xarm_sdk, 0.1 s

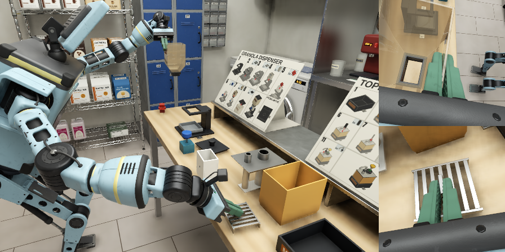R 687 -642 33, 80 2 -59, 3 -100 1, 5. L 619 269 366, 0 -74 -67, -100 -1 1, 3. Base. Camera 438 -1143 542, 20 89 -41, 98 -22 0
right.set_servo_cartesian([686.5, -641.8, 33.5, 179.2, -53.6, 2.1])
right.set_gripper_position(40)
left.set_servo_cartesian([619.1, 269.1, 366.1, 179.2, -48.1, -88.7])
left.set_gripper_position(21)
base.move(0.0, 0.0, 0.0)

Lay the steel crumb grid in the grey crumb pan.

right.set_servo_cartesian([686.5, -641.8, 44.5, 179.3, -53.6, 2.1])
right.set_gripper_position(0)
left.set_servo_cartesian([618.8, 269.4, 366.7, 179.5, -48.2, -88.9])
left.set_gripper_position(0)
base.move(0.0, 0.1, 0.0)
